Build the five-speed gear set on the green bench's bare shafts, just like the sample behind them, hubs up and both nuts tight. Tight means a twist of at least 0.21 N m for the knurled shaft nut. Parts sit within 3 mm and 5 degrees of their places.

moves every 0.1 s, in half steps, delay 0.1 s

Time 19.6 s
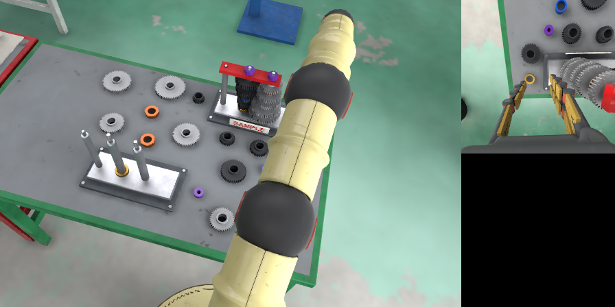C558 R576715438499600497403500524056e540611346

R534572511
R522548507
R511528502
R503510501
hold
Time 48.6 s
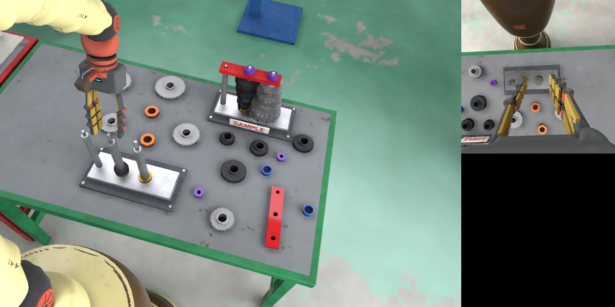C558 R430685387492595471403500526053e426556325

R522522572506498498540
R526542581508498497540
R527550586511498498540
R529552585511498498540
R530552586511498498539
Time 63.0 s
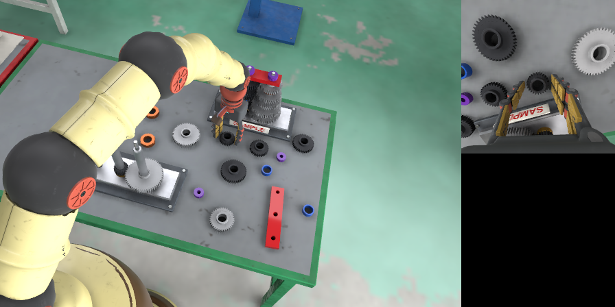C558 R511743421500600500414500552063e470604353

hold
hold
R499496498500500500476
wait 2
R497498499
hold
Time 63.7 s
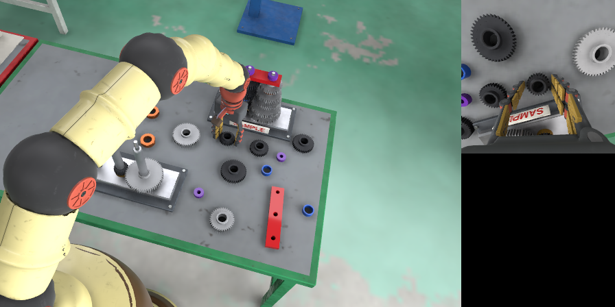C558 R511744421500600500414500552062e470604353

hold
hold
R499496498
hold
hold
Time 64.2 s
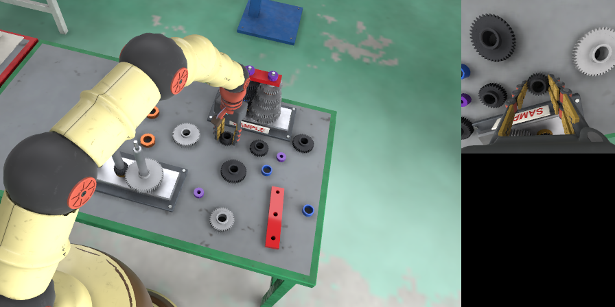C558 R511744421500600500414500552048e470604353

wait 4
R497494499
hold
hold
hold
R496486498
R492478496
R482464491502498499500
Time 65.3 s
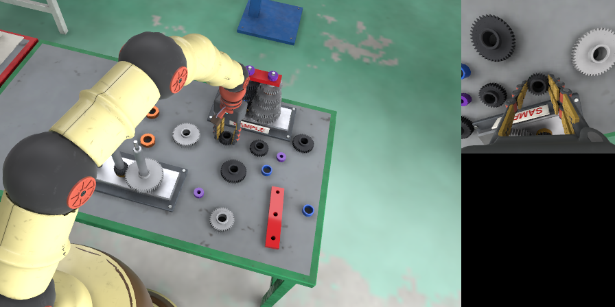C558 R510743421500600500414500552048e470603353

R470452484500496500500
R454438478500496500500
R442432472500494500500
R430428465498494501500
R424428462498494501500
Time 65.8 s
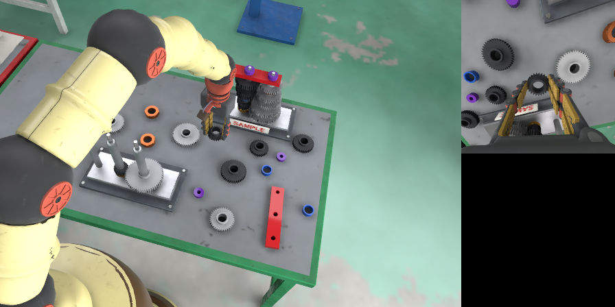C558 R497727414500600501412500548048e460586345

R419428463498492501500
R418428461498492501500
R420428460498492501500
R419428459498492501500
R419430459497492502500
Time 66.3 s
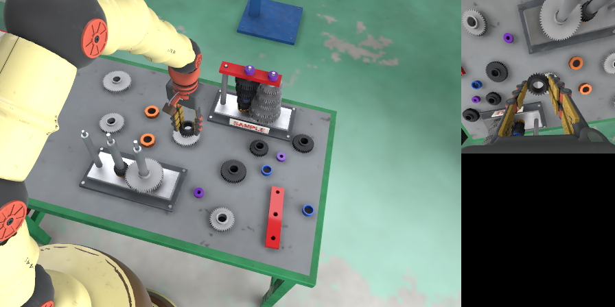C558 R477711405501600501409500542048e448571335

R420430460497492502500
R421430462498492501500
R421430459498492501500
R419436459498492501500
R416442458499492503500
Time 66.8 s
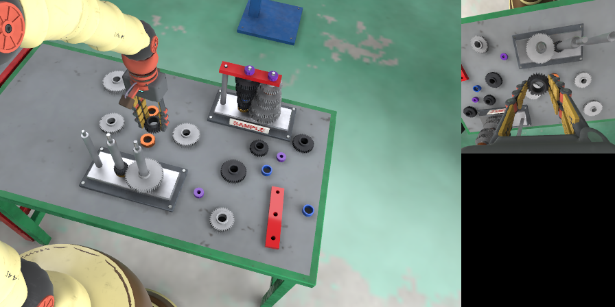C558 R452691394501600501406501534048e431554315

R417454457499492503500
R423464461498492501500
R433476466497492502500
R445486472497494502500
R462494480499496503500
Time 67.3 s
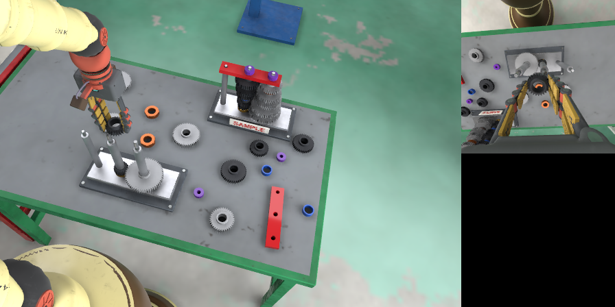C558 R433684385501600500404501528048e424549305

R477494487
R490494492
hold
hold
hold
